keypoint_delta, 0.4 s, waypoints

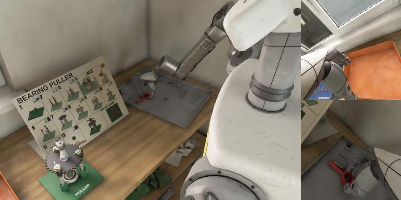R -20 834 1072, 0 100 0, -84 0 54, 28, tips 15 27 134, 26 72 136, 7 70 134, -11 44 68. L -446 512 246, 0 100 -1, 95 0 -32, 104, tips 9 10 133, 25 -112 135, 6 -113 135, -11 -113 131. Base. Camera 854, 0 63 78, 100 0 0

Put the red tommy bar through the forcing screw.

R499494500488501508513501492t501515496i499490497m500493498r500501495 L500500500 B500500501
